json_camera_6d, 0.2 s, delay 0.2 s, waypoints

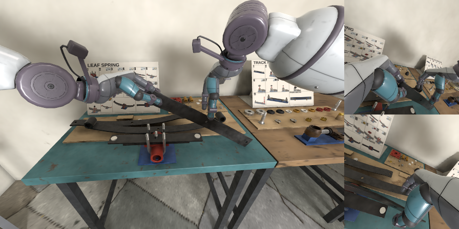R 130 -18 471, -7 93 35, 10 -34 93, 74, tips 21 11 153, 30 105 155, 6 105 154. L -47 -51 415, 85 40 34, 4 60 -80, 0, tips 21 -45 153, 29 -66 154, 5 -64 154. Base. Head -4 31. Camera 403, 0 -86 -52
{"right": {"position": [0.130, -0.018, 0.471], "rotation": [-0.993, -0.101, 0.065, 0.096, -0.342, 0.935], "gripper": 0.074, "thumb": [0.021, 0.011, 0.153], "index": [0.030, 0.105, 0.155], "middle": [0.006, 0.105, 0.154]}, "left": {"position": [-0.047, -0.051, 0.415], "rotation": [0.523, -0.694, -0.495, 0.035, 0.598, -0.801], "gripper": 0.000, "thumb": [0.021, -0.045, 0.153], "index": [0.029, -0.066, 0.154], "middle": [0.005, -0.064, 0.154]}, "base": [0.000, 0.000, 0.000], "head": [-0.070, 0.542]}

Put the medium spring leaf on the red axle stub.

{"right": {"position": [0.136, -0.024, 0.471], "rotation": [-0.982, -0.191, -0.014, 0.060, -0.377, 0.924], "gripper": 0.076, "thumb": [0.021, 0.009, 0.153], "index": [0.030, 0.106, 0.155], "middle": [0.006, 0.106, 0.154]}, "left": {"position": [-0.047, -0.064, 0.432], "rotation": [0.523, -0.693, -0.496, 0.038, 0.601, -0.799], "gripper": 0.000, "thumb": [0.023, -0.073, 0.141], "index": [0.029, -0.051, 0.148], "middle": [0.007, -0.052, 0.147]}, "base": [0.000, 0.000, -0.001], "head": [-0.069, 0.542]}
